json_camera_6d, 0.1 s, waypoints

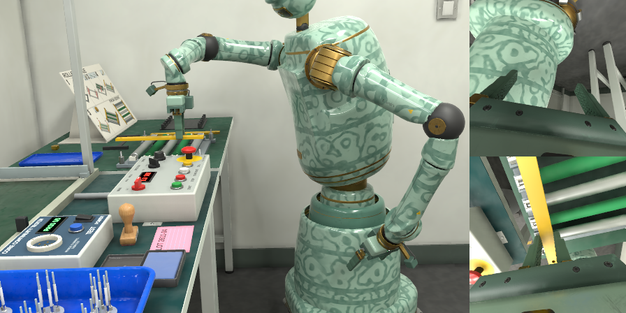R -165 -68 1522, 4 97 26, 8 -26 96, 23. L 384 303 1464, -26 62 74, -88 16 -45, 110. Base. Camera 1165, -4 -97 -25
{"right": {"position": [-0.165, -0.068, 1.522], "rotation": [-0.996, 0.022, 0.086, 0.077, -0.258, 0.963], "gripper": 0.023}, "left": {"position": [0.384, 0.303, 1.464], "rotation": [0.398, 0.768, -0.501, -0.879, 0.164, -0.447], "gripper": 0.110}, "base": [0.000, 0.000, 0.000]}

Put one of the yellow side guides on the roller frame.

{"right": {"position": [-0.165, -0.068, 1.523], "rotation": [-0.997, 0.023, 0.077, 0.068, -0.257, 0.964], "gripper": 0.014}, "left": {"position": [0.383, 0.303, 1.463], "rotation": [0.399, 0.767, -0.502, -0.880, 0.165, -0.446], "gripper": 0.110}, "base": [-0.002, -0.001, 0.010]}
